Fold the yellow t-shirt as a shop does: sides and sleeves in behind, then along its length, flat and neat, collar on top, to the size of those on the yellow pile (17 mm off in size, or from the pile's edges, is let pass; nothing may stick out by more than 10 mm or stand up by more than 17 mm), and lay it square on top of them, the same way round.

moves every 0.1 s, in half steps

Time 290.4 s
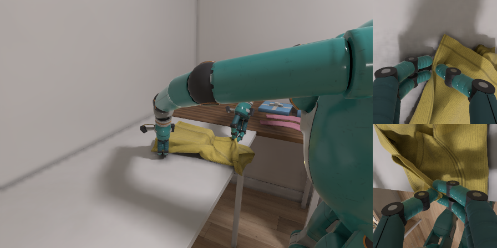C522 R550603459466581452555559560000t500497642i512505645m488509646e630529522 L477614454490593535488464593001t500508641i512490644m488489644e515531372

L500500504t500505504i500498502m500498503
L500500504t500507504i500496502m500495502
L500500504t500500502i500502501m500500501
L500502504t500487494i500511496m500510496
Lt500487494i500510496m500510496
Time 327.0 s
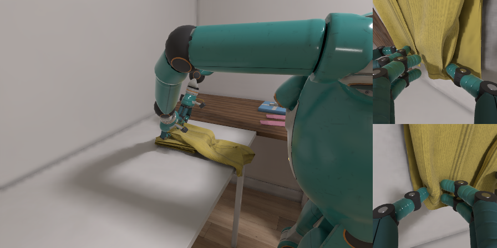C522 R496604498470594485460474412015t500483644i512516646m488515646e575507503 L486601472503568574440560447036t500525645i512473647m488472647e503514375

R500502500498500501500t500503500m500498500 L499500498
Ri500498500 Lt500504500
Rt500503499i500498499
Rt500503499i500497499m500498499 Lt500504500
Rt500503499 Lt500504501
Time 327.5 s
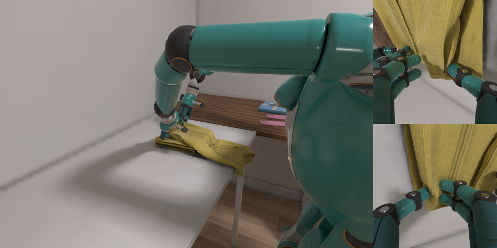C522 R496604498470594485460473412012t500485644i512514645m488513645e575507503 L486601472503567574440560447038t500527645i512473647m488472647e503514375

Lt500505501
Ri500498500m500499500
L498504501497498499500t500499500i500502499m500502499
Rt500502500i500498500m500499500 L499504503489496501500t500495499i500505499m500505499
Rt500503499i500497499m500498499 L497504504483494502500t500491498i500509498m500508498
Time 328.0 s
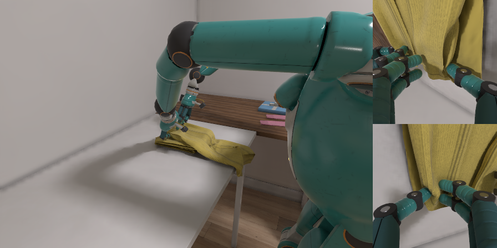C522 R496604498470594485460473412009t500487644i512513645m488513645e575507503 L486601472502570572441559445035t500526645i512474646m488474646e504512377

Rt500504499i500496499m500497499 L498504505480492501500t500485496i500513497m500513497
Rt500504498m500496499 L498504505479492502500t500486496i500512497m500512497
Rt500504499i500495499 L497504504477492503500t500485495i500513497m500513497
Ri500496499 L497504504477490503500t500489496i500510497m500511497
Rm500498500 L500504504477492503500t500494499i500507499m500507499e547484556
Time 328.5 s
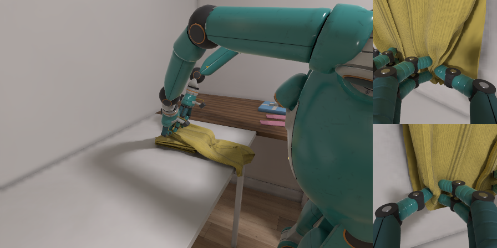C522 R496604498470594485460473412005t500489643i512512645m488511645e575507503 L485603473495583555445543429001t500508640i512490643m488490643e515503393

Ri500496499m500497500 L499504503476492501500m500504500e531498538
L498506501476492501500t500499501i500503500m500502501
Rt500503499 L499508498477494503500t500498500
Rt500504499i500495499 L498504501479494502500t500499501i500502500m500501500e513514516
Rt500508497i500492498m500494498 L498502501485494501500t500494498i500507498m500506498
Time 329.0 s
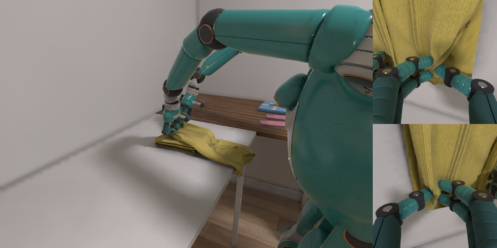C522 R496604498470594485460473412005t500490644i512512646m488510646e575507504 L484604473491593536449527419001t500508642i512490644m488491644e521504401

R500500500t500512495i500489496m500490496 Lt500486493i500513495m500512495e502510504
Rt500512494i500488495 L501502502t500485493i500514495
Rt500513494i500487495m500489495 L500502500m500512495
R499500498498500501500t500512495i500489496m500490496 L500502500t500486493e492502493
R500498500t500507497i500493498m500494498 L499500498502500499500i500514495m500513495e487502489
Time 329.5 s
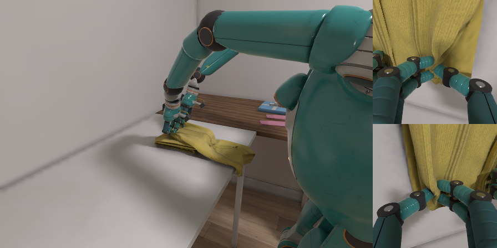C522 R496604498469594484460472413002t500491644i512510646m488510645e576507504 L485603473490593535449525418000t500507642i512491645m488492644e521505400

R498498501498500501500t500506498i500494498 L500500500t500485492i500514494e488502490
R498498501 L500500500502502499500e495500496
Rt500507497 Li500514494e497502499
Ri500493498 Lm500513494
hold
hold
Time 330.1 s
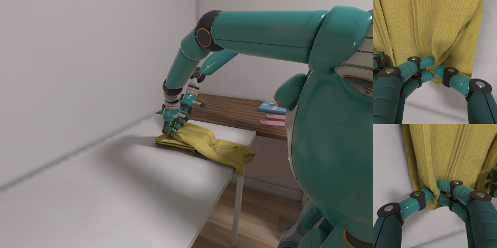C522 R496603498469594484460472413002t500490644i512510646m488510646e576507504 L485603473491593536449527418000t500507642i512492645m488493645e520505399

R500492500496498505500m500493498 L499492498504500498500
R503484501493498508500i500493497 L501484497508502498500
R504478500490496512500 L502480495512504498500e476482467
R503478496490496512500t500508497 L503480492512504498500t500484492e471484461
R503484496489496513500 L501484488514504497500e471490461
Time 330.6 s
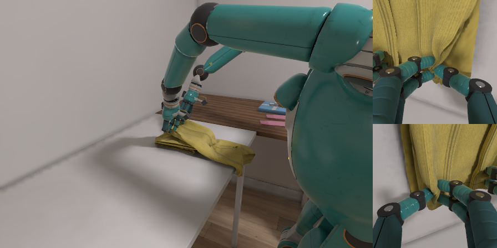C522 R497599498463590477465464414002t500490644i512510646m488509646e581506509 L485599472493590543447533422000t500507642i512492645m488493645e515501393

R502490495490496514500 L501490488513504495500i500514493
R499492494490496516500i500493497 L499492485514504497500i500515493
R497496486488494515500 L501496479516506496500
R495500482488494515500m500493497 L498500474516506496500m500514494
R493502483490494514500 L495500473514504497500
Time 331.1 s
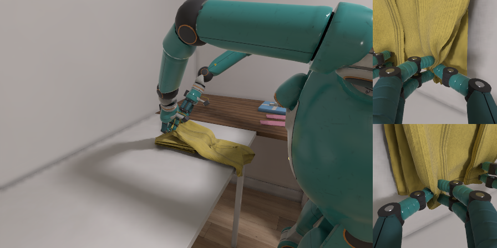C522 R496597495452581467475451417002t500490644i512510646m488509646e588511514 L485597467498583555445546430000t500506643i512492645m488493645e507501381

R494502485490496512500 L497502477512504496500
R496504488492496511500 L498504483510504497500t500484491
R495508491491496509500 L499510485508504498500
R496512493492496506500 L498514488506502499500
R496512493494496505500 L497514490506502499500
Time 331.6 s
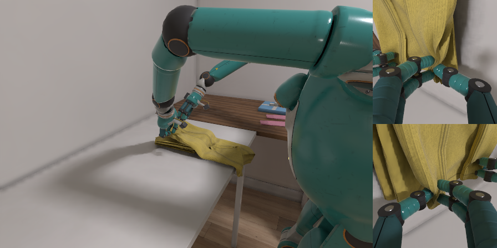C522 R494598492446573459483443420002t500491644i512510646m488509646e591519516 L484599462501578562444552435000t500507643i512492645m488493645e502506371

R497510495497498506500 L498512492
R499508498497500504500
L499502498
hold
L500502500
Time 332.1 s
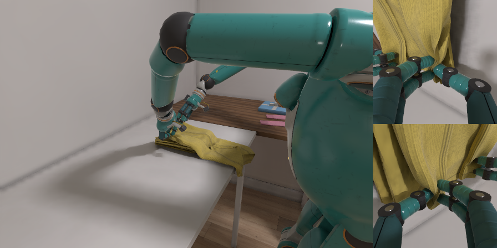C522 R494600491445571457485440421002t500491644i512510646m488509646e592522516 L484600461502577564444554437000t500507643i512492645m488493645e501508369

hold
hold
L503506501492496502500
L504510503483494502500
L503508505481494503500
L501510502481494503500
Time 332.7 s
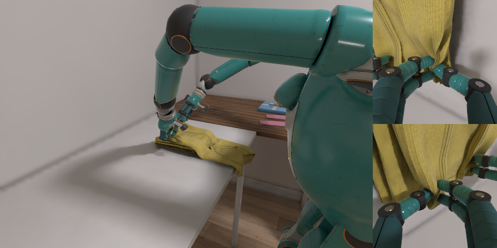C522 R494600491445571457485441421002t500491644i512510646m488509646e592522516 L484602462499583556446547430000t500507643i512492645m488493645e504504377

L501510502481494503500
L501508502481494503500t500486493i500513494m500512495
L500508500483496502500t500490495i500510496m500509496
L499508498486496503500t500491496i500509497m500507497
L497510495489498501500t500495498i500505498m500504498
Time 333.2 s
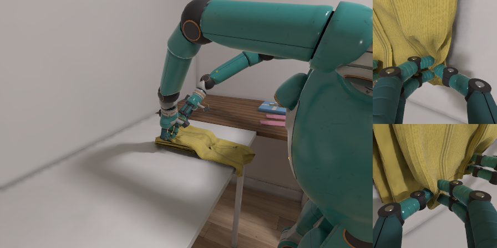C522 R494600491445571457485441421002t500491644i512510646m488509646e592522516 L484603462494590544448535422000t500507643i512492645m488493645e511500388

L495510491494498501500t500503501i500499500m500497500
L494512488t500514502i500489501m500487501
L493512486t500510503i500495501m500492502
L493514486501502497500t500518502i500488500m500485501
L493514486t500506501i500494501m500495501
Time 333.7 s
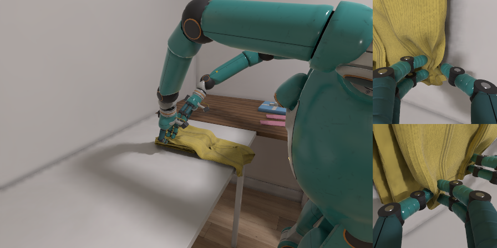C522 R494600491445571457485440421002t500491644i512510646m488509646e592522516 L483604459494591542449533421020t500519646i512480647m488483647e511500387

L491514487504502498500t500511500i500487500m500488500
L494512488504502498500t500503500i500494500m500494500
L494512489504502498500t500510499i500487499m500485499
L495510494505502497500t500510500i500486499m500483499
L497508495i500487500m500484499
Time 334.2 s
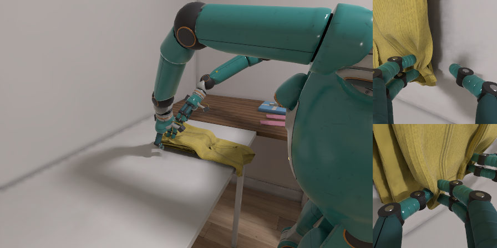C522 R494600491445571457485441421002t500491644i512510646m488509646e592522516 L481606457497589545448537423050t500532645i512464646m488466646e507503381

Li500491500m500492499
Li500496500m500502500
L501502502t500501500i500501501m500506501
Li500506501
Li500508501
